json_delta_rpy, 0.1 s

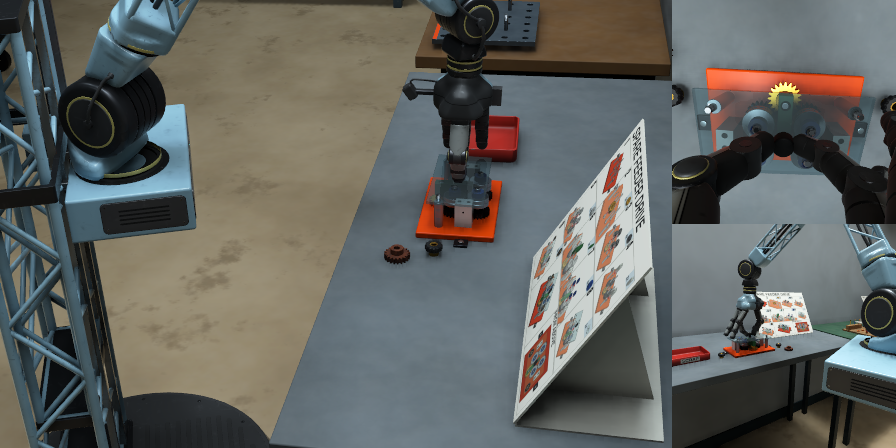R 643 -46 94, -2 2 -100, 35 94 1, 14, tips 0 -20 175, 30 99 175, 0 17 178, -30 102 174. Camera 207 -1664 949, 11 86 -50, 99 -15 -5

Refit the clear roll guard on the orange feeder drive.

{"arm": {"grip": 0.01, "thumb": {"thumb_x": 0.0, "thumb_y": -9.1, "thumb_z": 3.0}, "middle": {"middle_x": 0.0, "middle_y": 13.1, "middle_z": 5.1}, "ring": {"ring_x": 0.0, "ring_y": -1.7, "ring_z": 1.9}}}
